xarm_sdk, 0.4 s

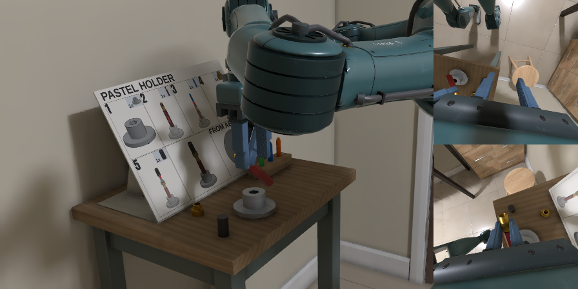R 438 78 139, 6 58 -81, 96 -26 -11, 16. L 346 249 212, 0 0 -100, 19 98 0, 48. Base. Camera 29 966 484, 44 -84 -31, -89 -45 -6
right.set_servo_cartesian([438.1, 77.8, 138.7, -172.4, -35.0, 70.7])
right.set_gripper_position(122)
left.set_servo_cartesian([345.9, 248.9, 211.5, 179.9, 0.0, 168.9])
left.set_gripper_position(369)
base.move(0.0, 0.0, 0.0)

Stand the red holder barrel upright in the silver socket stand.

right.set_servo_cartesian([444.3, 59.5, 152.0, -170.8, -48.5, 73.2])
right.set_gripper_position(69)
left.set_servo_cartesian([346.0, 248.9, 211.5, 179.9, 0.0, 169.0])
base.move(-0.2, 0.0, 0.0)
